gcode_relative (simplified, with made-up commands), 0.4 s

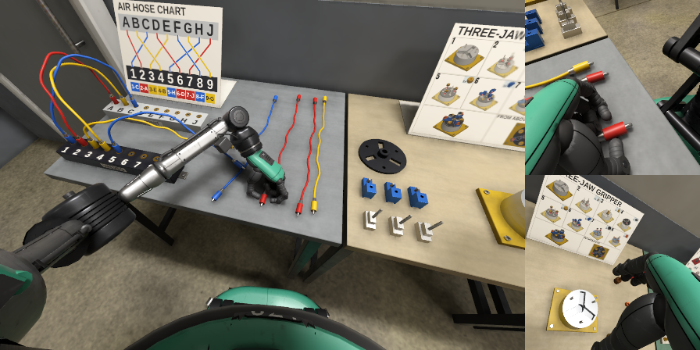R 296 -501 422, 1 0 -100, 86 -51 1, 96, tips 15 -12 123, 21 106 124, 4 106 125, -13 107 122, -28 104 102. L 374 26 -4, -45 10 -89, 22 98 0, 14, tips 18 -27 106, 17 -67 107, 6 -44 74, -10 -40 66, -21 -39 59. Base. Head 5 48. Camera 127 6 473, 57 6 -82, 8 -100 -1

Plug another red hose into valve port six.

T2 G91 G1 X0.0 Y0.0 Z0.0 A0.0 B0.0 C0.0 S6.7
T2 M100 (thumb) 0.9 -5.8 -0.7
T2 M100 (index) 0.6 5.6 0.2
T2 M100 (middle) 1.1 1.1 -0.4
